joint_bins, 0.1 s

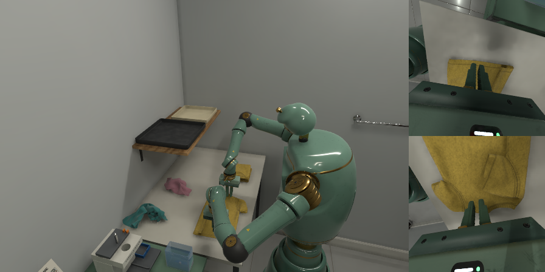R joints 110 19 -129 109 -108 63 -21, 420 -93 71, 1 0 -100, 100 0 1, 10. L joints 64 44 -72 115 102 -114 14, 423 186 74, 1 0 -100, 100 0 1, 6. Torso joints 307. Base. Camera 170 1057 1010, 29 -85 -43, -95 -30 -3

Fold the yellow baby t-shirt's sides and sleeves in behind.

131 128 127 136 122 129 138 32 129 129 126 133 129 127 133 28 128 128 128 128
